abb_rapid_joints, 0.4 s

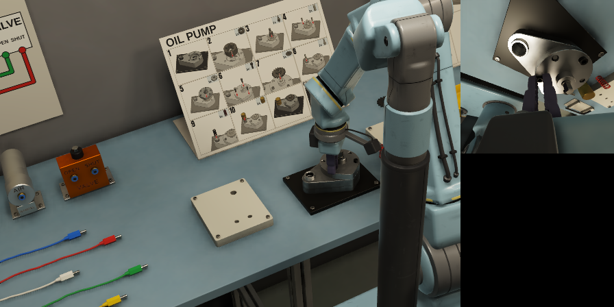R joints 8 16 10 131 -15 40 -49, 417 4 71, 0 0 -100, 71 -71 0, 8. Torso joints 437. Camera -518 540 972, 75 -25 -61, -40 -91 -12
MoveAbsJ [8.3,15.5,10.3,130.8,-15.2,39.6,-49.4], vmax, fine, tool0;
g_MoveTo 8.4;
Set_torso [437.2];

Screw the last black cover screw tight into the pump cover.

MoveAbsJ [-1.6,15.7,-0.9,130.1,-9.9,39.7,-5.3], vmax, fine, tool0;
g_MoveTo 0.0;
